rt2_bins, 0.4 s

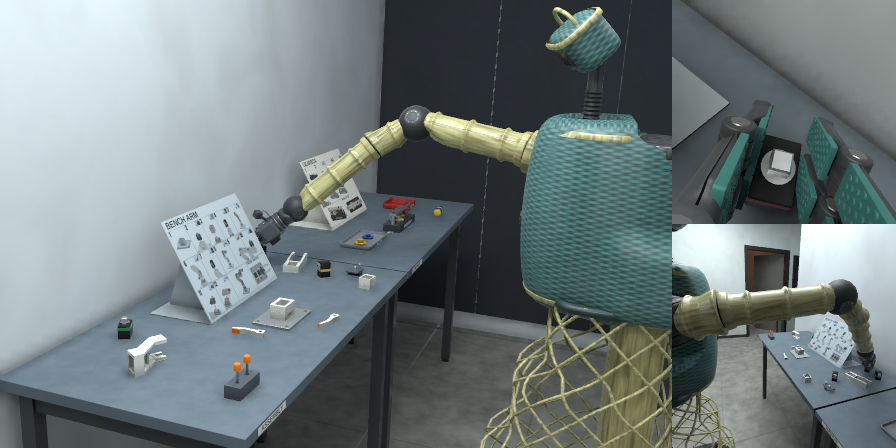R 1097 -123 52, 71 31 -63, 40 -92 -1, 29. Base. Camera 97 2040 764, 29 -92 -25, -95 -31 3

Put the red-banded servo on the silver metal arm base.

0 104 125 155 128 128 129 255 128 128 128
